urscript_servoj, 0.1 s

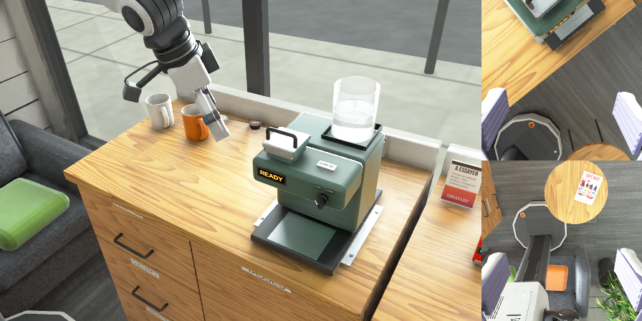R joints 151 0 40 0 -111 0, 565 -248 648, 0 0 -100, 0 -100 0, 96. L joints 136 9 72 -26 -53 56, 691 388 346, 20 27 -94, 76 -65 -3, 96. Torso joints 801. Camera 1096 -90 710, -49 65 -59, 82 56 -6
servoj([2.6357, 0.0007, 0.6915, -0.0003, -1.9412, -0.0004]) # right
rq_move(0) # right
servoj([2.3816, 0.1597, 1.2506, -0.4580, -0.9266, 0.9702]) # left
rq_move(0) # left
set_torso([0.801])

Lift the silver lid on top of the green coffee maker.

servoj([2.6365, 0.0006, 0.6920, -0.0006, -1.9423, -0.0004]) # right
servoj([2.2983, 0.1715, 1.1612, -0.5474, -0.9125, 1.1750]) # left
